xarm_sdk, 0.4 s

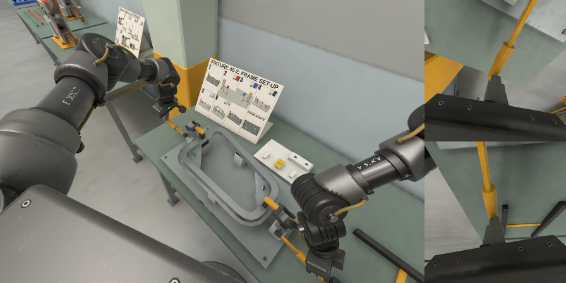R 285 -235 111, -18 -43 -88, 96 -26 -7, 0. L 644 485 117, 12 28 -95, -97 26 -5, 0. Base. Head 22 50. Camera 121 29 720, 60 24 -77, 38 -93 0
right.set_servo_cartesian([284.6, -235.1, 110.6, -175.3, 27.4, 76.9])
right.set_gripper_position(0)
left.set_servo_cartesian([644.2, 485.4, 117.5, -177.2, 17.5, -104.0])
left.set_gripper_position(0)
base.move(0.0, 0.0, 0.0)
head.move(22.1, 49.9)

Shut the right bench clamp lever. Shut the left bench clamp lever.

right.set_servo_cartesian([285.4, -234.4, 98.3, -175.4, 27.4, 76.9])
left.set_servo_cartesian([643.9, 485.0, 98.8, -177.1, 18.2, -104.0])
left.set_gripper_position(2)
head.move(22.0, 49.9)
